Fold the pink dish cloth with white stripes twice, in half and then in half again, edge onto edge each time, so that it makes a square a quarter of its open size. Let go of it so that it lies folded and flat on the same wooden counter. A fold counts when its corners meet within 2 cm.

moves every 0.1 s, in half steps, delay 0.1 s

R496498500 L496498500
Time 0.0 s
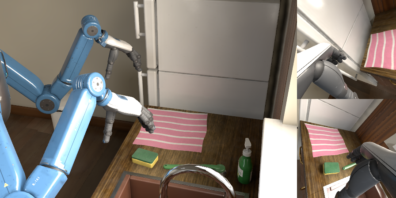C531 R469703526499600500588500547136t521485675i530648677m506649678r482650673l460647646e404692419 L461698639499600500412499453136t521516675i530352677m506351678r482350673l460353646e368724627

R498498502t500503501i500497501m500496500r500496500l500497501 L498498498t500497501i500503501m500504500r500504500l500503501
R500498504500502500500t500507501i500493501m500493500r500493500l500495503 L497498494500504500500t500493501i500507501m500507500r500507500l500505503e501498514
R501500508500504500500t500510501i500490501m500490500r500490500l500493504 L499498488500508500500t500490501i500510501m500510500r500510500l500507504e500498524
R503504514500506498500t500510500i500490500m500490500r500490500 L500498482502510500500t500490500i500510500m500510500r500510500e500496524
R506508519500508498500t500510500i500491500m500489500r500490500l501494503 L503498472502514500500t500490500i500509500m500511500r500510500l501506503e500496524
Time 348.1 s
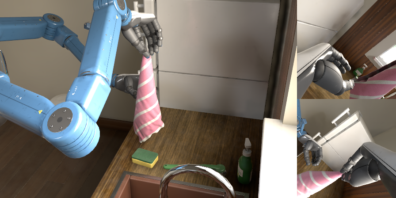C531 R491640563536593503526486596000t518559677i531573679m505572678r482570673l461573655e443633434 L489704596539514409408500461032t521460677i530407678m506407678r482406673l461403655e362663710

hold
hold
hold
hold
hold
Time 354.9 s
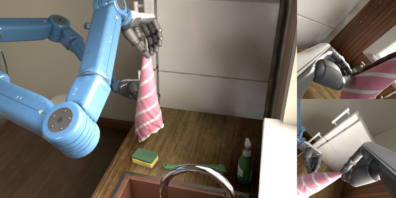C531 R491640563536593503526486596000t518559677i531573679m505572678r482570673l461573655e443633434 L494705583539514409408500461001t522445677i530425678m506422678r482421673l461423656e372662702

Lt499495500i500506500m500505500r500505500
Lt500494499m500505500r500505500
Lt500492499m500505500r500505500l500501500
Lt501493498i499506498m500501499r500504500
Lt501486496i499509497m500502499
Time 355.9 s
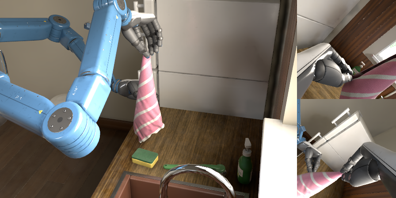C531 R491640563536593503526486596000t518559677i531573679m505572678r482570673l461573655e443633434 L494705583539514409408500461000t520441677i531427679m505428678r482430673l461427655e372662702

hold
hold
hold
hold
hold
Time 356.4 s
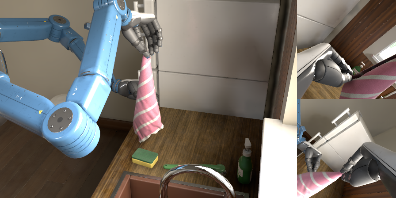C531 R491640563536593503526486596000t518559677i531573679m505572678r482570673l461573655e443633434 L494705583539514409408500461000t520441677i531427679m505428678r482430673l461427655e372662701

hold
hold
hold
hold
hold
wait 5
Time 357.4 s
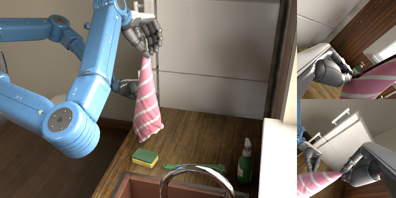C531 R491640563536593503526486596000t518559677i531573679m505572678r482570673l461573655e443633434 L494705583539514409408500461000t520441677i531427679m505428678r482430673l461427655e372662701

hold
hold
hold
hold
hold
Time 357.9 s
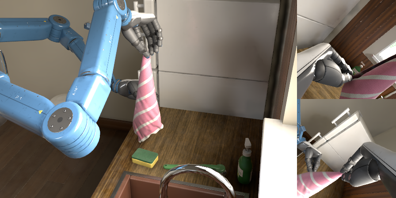C531 R491640563536593503526486596000t518559677i531573679m505572678r482570673l461573655e443633434 L494705583539514409408500461000t520441677i531427679m505428678r482430673l461427655e372662701

hold
hold
hold
hold
hold
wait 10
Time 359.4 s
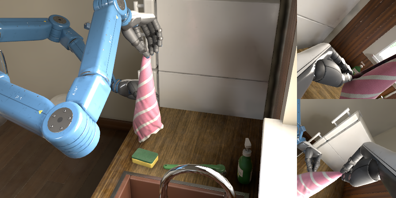C531 R491640563536593503526486596000t518559677i531573679m505572678r482570673l461573655e443633434 L494705583539514409408500461000t520441677i531427679m505428678r482430673l461427655e372662701

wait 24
R496500500500500498500 L497492508502502502500
R496504498502500498500 L496488519506504501500
R496506498504500496500 L495482531510508503500
R496510496504500496500 L492478537513512505500
R498512496504502496500 L494474543514512503500
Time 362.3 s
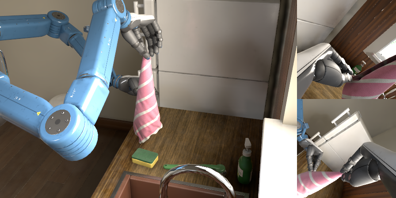C531 R491642562538592505526484595000t518559677i531573679m505572678r482570673l461573655e441634431 L493702588533520408406500466000t520441677i531427679m505428678r482430673l461427655e370655706

R498512496504502496500 L494476541514512503500
R498512496504500496500 L494476541515512505500
R498512496504500496500 L496476539513512505500
R498508496504500498500 L495480533510510503500
R496504498 L494486523508508503500
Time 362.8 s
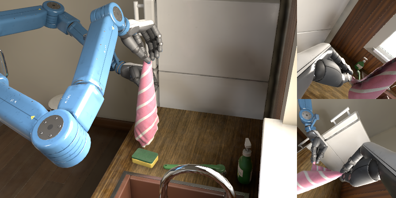C531 R491646561541591508526480594000t518559677i531573679m505572678r482570673l461573655e437635427 L492697598523532408403500476000t520441677i531427679m505428678r482430673l461427655e365646711

R496502500 L495490511
R496500500500500498500 L496494504502502500500
hold
hold
hold
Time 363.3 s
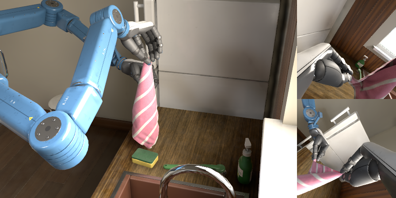C531 R491646561542590508526479594000t518559677i531573679m505572678r482570673l461573655e437635426 L491697600521534408402500478000t520441677i531427679m505428678r482430673l461427655e365644712

hold
hold
hold
hold
hold
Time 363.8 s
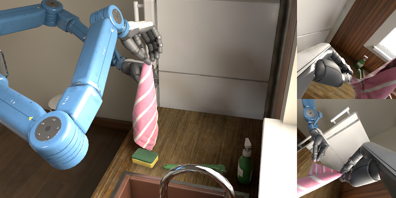C531 R491646561542590508526479594000t518559677i531573679m505572678r482570673l461573655e437635426 L491697600521534408402500478000t520441677i531427679m505428678r482430673l461427655e365644712

hold
hold
hold
hold
hold
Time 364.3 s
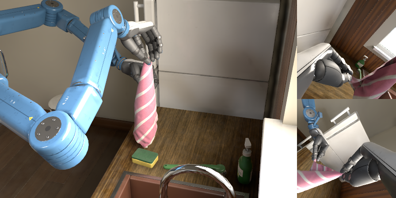C531 R491646561542590508526479594000t518559677i531573679m505572678r482570673l461573655e437635426 L491697600521534408402500478000t520441677i531427679m505428678r482430673l461427655e365644712

hold
hold
hold
hold
hold
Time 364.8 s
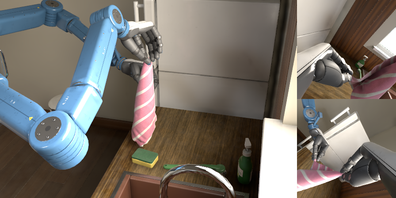C531 R491646561542590508526479594000t518559677i531573679m505572678r482570673l461573655e437635426 L491697600521534408402500478000t520441677i531427679m505428678r482430673l461427655e365644712

hold
hold
hold
hold
hold
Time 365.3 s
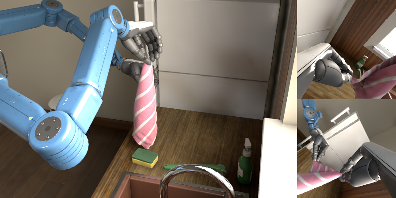C531 R491646561542590508526479594000t518559677i531573679m505572678r482570673l461573655e437635426 L491697600521534408402500478000t520441677i531427679m505428678r482430673l461427655e365644712

hold
hold
hold
hold
hold
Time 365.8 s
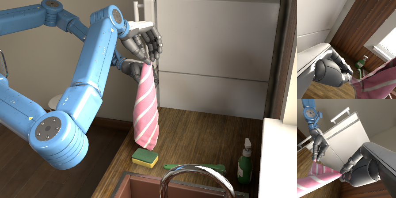C531 R491646561542590508526479594000t518559677i531573679m505572678r482570673l461573655e437635426 L491697600521534408402500478000t520441677i531427679m505428678r482430673l461427655e365644712

hold
hold
hold
hold
hold
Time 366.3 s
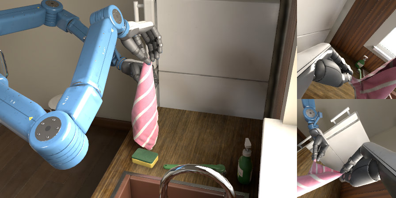C531 R491646561542590508526479594000t518559677i531573679m505572678r482570673l461573655e437635426 L491697600521534408402500478000t520441677i531427679m505428678r482430673l461427655e365644712

hold
hold
hold
hold
hold
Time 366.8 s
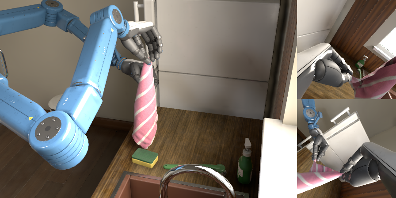C531 R491646561542590508526479594000t518559677i531573679m505572678r482570673l461573655e437635426 L491697600521534408402500478000t520441677i531427679m505428678r482430673l461427655e365644712

hold
hold
hold
hold
hold
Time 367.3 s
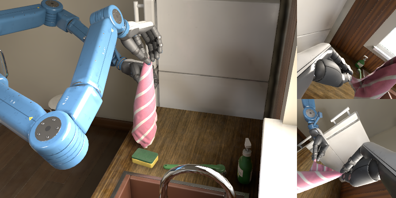C531 R491646561542590508526479594000t518559677i531573679m505572678r482570673l461573655e437635426 L491697600521534408402500478000t520441677i531427679m505428678r482430673l461427655e365644712

hold
hold
hold
hold
hold
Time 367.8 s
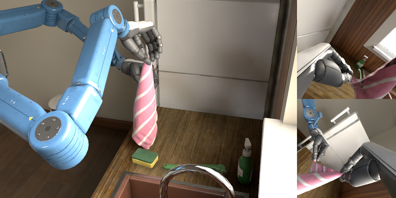C531 R491646561542590508526479594000t518559677i531573679m505572678r482570673l461573655e437635426 L491697600521534408402500478000t520441677i531427679m505428678r482430673l461427655e365644712

hold
hold
hold
hold
hold
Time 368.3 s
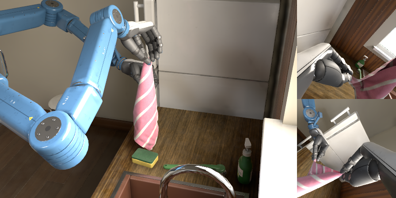C531 R491646561542590508526479594000t518559677i531573679m505572678r482570673l461573655e437635426 L491697600521534408402500478000t520441677i531427679m505428678r482430673l461427655e365644712

hold
hold
hold
hold
hold
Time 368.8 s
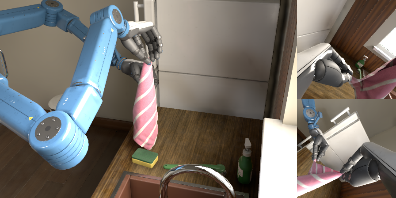C531 R491646561542590508526479594000t518559677i531573679m505572678r482570673l461573655e437635426 L491697600521534408402500478000t520441677i531427679m505428678r482430673l461427655e365644712

hold
hold
hold
hold
hold
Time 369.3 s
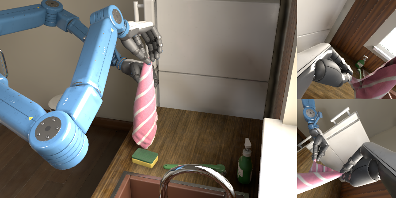C531 R491646561542590508526479594000t518559677i531573679m505572678r482570673l461573655e437635426 L491697600521534408402500478000t520441677i531427679m505428678r482430673l461427655e365644712

hold
hold
hold
L498494502504500500500
R498498498502500500500 L500490504508502497500
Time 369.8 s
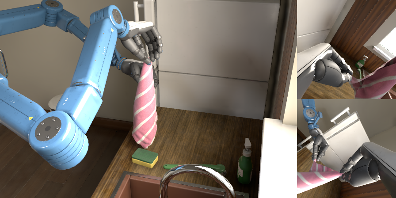C531 R491646561542590508526479594000t518559677i531573679m505572678r482570673l461573655e437635426 L492697600521535409402500478000t520441677i531427679m505428678r482430673l461427655e365643712

R497500494504500500500 L503482506514504497500
R497504492504502498500 L505478508520504496500
R497506490506502495500 L509468511528506495500
R497510488506502497500 L511468513534508495500
R499510488506502497500 L516462517538508494500
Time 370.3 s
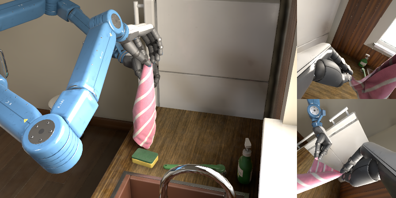C531 R492648559543589511527475593000t518559677i531573679m505572678r482570673l461573655e432635422 L494691603518552417402508483000t519441677i531427679m505428678r482430673l461427655e369622708

R499512490506502495500 L518464516540510494500
R499514490508502495500 L520462518540510494500
R501516490508502497500 L520466518538508494500
R499514492506500497500 L524462516537508492500
R499516492506502495500 L523464514537508492500
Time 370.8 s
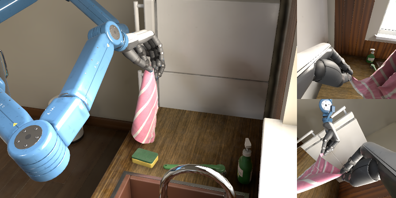C531 R493652556546587516527469591000t518559677i531573679m505572678r482570673l461573655e426635416 L500683608516576438402517496000t519440677i531427679m505428678r482430673l461427655e374595694

R501516492508502495500 L525466514537508492500
R501518492508500495500 L527468511540508494500
R504520496508500497500 L529466511540508494500
R508520497508500497500 L531466511537508492500
R514524499508500497500 L533468513537508492500
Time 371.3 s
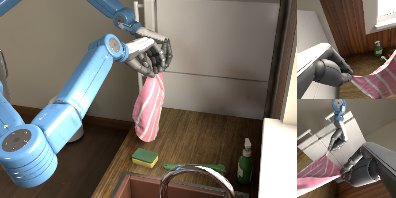C531 R495658555549584521527462588000t518559677i531573679m505572678r482570673l461573655e420635412 L509676612518592466403522511000t519440677i531427679m505427678r482430673l461427655e378577677

R516524502508500495500 L536470515537508492500e521490454
R519526504508502495500 L536470515537510492500e523506468
R519524506508502495500 L536472516535508492500e525510469
R517522504508500497500 L531474513529506493500e524514476
R514516503506500497500 L525480508523506494500e523522486
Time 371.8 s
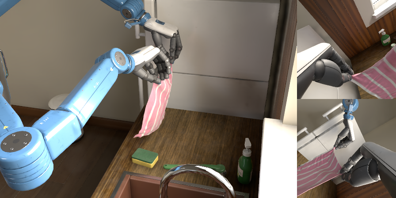C531 R501665556552581527527455585000t518559677i531573679m505572678r482570673l461573655e419636411 L520669618521598495406522525000t519440677i532427679m505427678r482430673l461427655e382575668

R508512503504500498500 L515486505518504496500e519524492
R502506504 L509490505510502497500e516522496
R498500502502500498500 Le512518499
hold
hold
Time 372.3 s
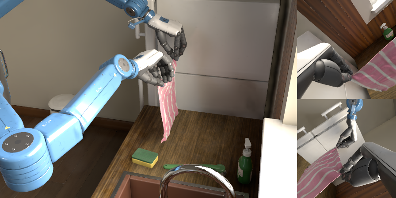C531 R503667556553580529526453584000t518559677i531574679m505571677r482570673l461573655e419636411 L523667619523597503407521529000t519440677i532427679m505427678r482430673l461427655e383577667

L496496500
hold
hold
hold
hold
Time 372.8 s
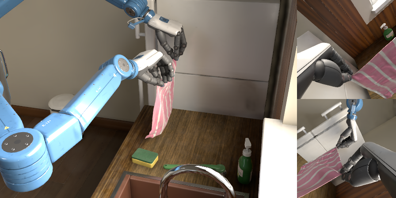C531 R503667556553580529526453584000t518559677i531574679m505571677r482570673l461573655e419636411 L523667619523597503407521529000t519440677i532427679m505427678r482430673l461427655e383577667

hold
hold
hold
hold
hold
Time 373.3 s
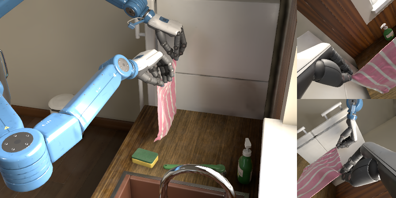C531 R503667556553580529526453584000t518559677i531574679m505571677r482570673l461573655e419636411 L523667619523597503407521529000t519440677i532427679m505427678r482430673l461427655e383577667

hold
hold
hold
hold
hold
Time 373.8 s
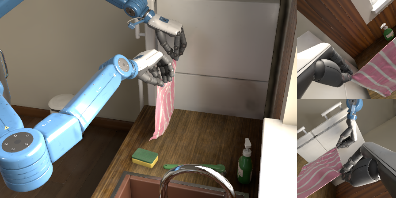C531 R503667556553580529526453584000t518559677i531574679m505571677r482570673l461573655e419636411 L523667619523597503407521529000t519440677i532427679m505427678r482430673l461427655e383577667

hold
hold
hold
hold
hold
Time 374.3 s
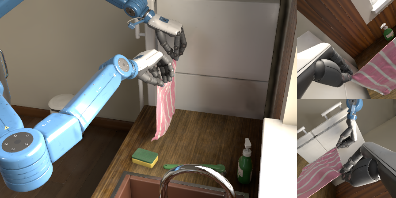C531 R503667556553580529526453584000t518559677i531574679m505571677r482570673l461573655e419636411 L523667619523597503407521529000t519440677i532427679m505427678r482430673l461427655e383577667

hold
hold
hold
hold
hold
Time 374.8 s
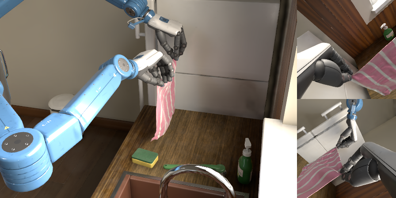C531 R503667556553580529526453584000t518559677i531574679m505571677r482570673l461573655e419636411 L523667619523597503407521529000t519440677i532427679m505427678r482430673l461427655e383577667

hold
hold
hold
hold
hold
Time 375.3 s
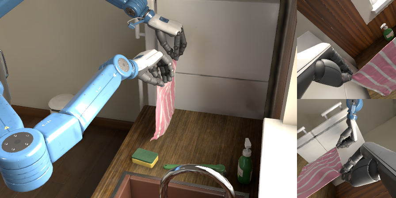C531 R503667556553580529526453584000t518559677i531574679m505571677r482570673l461573655e419636411 L523667619523597503407521529000t519440677i532427679m505427678r482430673l461427655e383577667

hold
hold
hold
hold
hold
hold
